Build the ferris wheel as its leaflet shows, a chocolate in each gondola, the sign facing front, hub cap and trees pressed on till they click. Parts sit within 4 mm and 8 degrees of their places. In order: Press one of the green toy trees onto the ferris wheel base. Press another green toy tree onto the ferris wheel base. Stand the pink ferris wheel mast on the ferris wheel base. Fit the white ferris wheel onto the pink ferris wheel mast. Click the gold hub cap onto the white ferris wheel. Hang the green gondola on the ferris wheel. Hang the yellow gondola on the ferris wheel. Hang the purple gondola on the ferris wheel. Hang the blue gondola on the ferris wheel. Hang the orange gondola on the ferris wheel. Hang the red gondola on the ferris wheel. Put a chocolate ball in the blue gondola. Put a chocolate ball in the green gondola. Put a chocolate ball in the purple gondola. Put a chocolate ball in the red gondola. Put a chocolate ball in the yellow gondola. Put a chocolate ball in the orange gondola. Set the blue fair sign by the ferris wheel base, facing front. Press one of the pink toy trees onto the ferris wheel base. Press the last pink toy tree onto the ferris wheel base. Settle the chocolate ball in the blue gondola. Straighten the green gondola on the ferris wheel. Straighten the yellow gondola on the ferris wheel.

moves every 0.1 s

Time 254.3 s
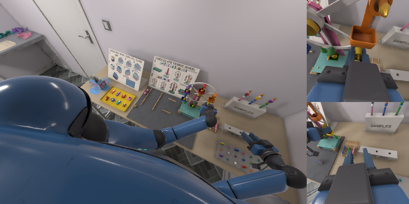C557 R634656294509553584599500489033e559657223 L598670353538552576590500455021e500643282

hold
hold
hold
hold
L500499500
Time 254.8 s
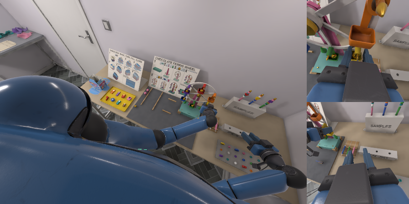C557 R634656294509553584599500489033e559657223 L598670353538552576590500455035e500643282

L499497500
L497495495
L491495484
L484495476500499500500
L476495477500496500500
